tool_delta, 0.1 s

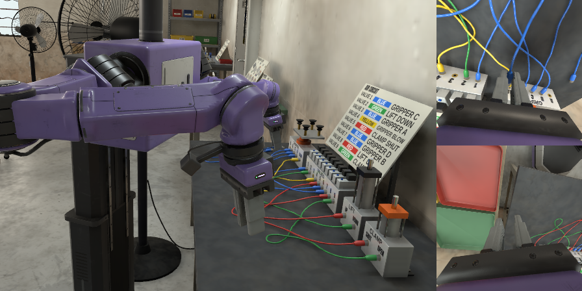R 73 328 623, 18 98 9, -44 0 90, 23. L 242 442 1454, 27 96 5, -18 0 98, 12. Base. Camera 541, 2 30 95, 100 -5 0

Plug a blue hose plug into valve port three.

R500500500 L499462502501500504488 B500500500
